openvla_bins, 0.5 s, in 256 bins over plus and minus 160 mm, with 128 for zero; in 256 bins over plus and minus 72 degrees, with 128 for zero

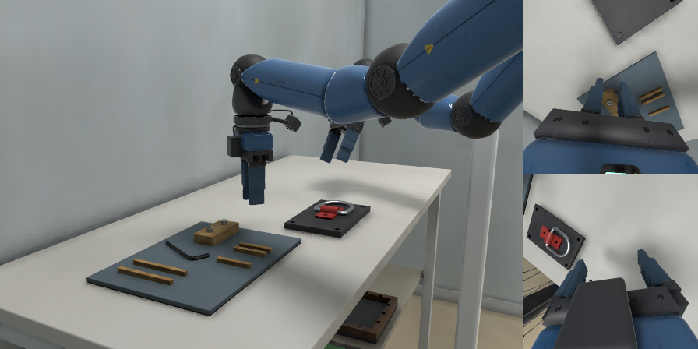R 179 -44 1210, -36 93 -8, -25 -1 97, 94. L -16 40 932, 1 98 22, 32 21 -93, 28. Camera 1159, 0 -98 -22

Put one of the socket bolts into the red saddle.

128 128 128 128 128 128 255 92 136 110 128 103 123 77
